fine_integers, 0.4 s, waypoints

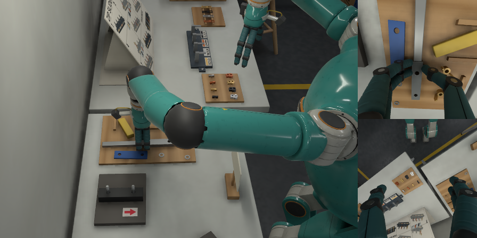R 368 -53 242, 0 0 -100, 0 100 0, 126, tips 0 -75 146, 12 74 147, -12 74 147. L 558 249 24, 0 0 -100, 52 -85 0, 16, tips 0 17 144, 12 -17 146, -12 -17 146. Camera 79 996 971, 32 -65 -69, -88 -47 3
36831,-5329,24160,25,31414,11,12610,0,-7489,14559,1151,7363,14674,-1152,7363,14674,55827,24885,2434,-30210,-8550,70,1609,0,1662,14442,1151,-1665,14587,-1152,-1651,14608

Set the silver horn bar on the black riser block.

36811,-5331,24160,23,31413,12,12610,0,-7487,14560,1151,7360,14675,-1152,7360,14675,55872,24845,5505,-30105,-8921,80,139,0,-317,13427,1152,56,13849,-1152,168,13855
